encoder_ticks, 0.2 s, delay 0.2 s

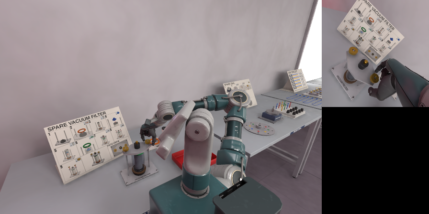R joints 141 44 -115 123 96 -61 58, 455 -52 179, 0 0 -100, 94 34 0, 30, tips 14 19 124, 15 83 125, 6 44 70, -10 40 62, -22 40 55. Torso joints 563. Base. Camera -204 253 657, 80 -47 -37, -51 -86 -2
3655,2552,741,3443,3139,1351,2707,30,14,19,124,15,83,125,6,44,70,-10,40,62,-22,40,55,563,0,0,2048

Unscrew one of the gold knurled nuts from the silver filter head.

3671,2568,753,3484,3146,1339,2728,28,15,17,124,15,76,125,6,44,74,-10,40,65,-21,39,59,563,0,0,2048
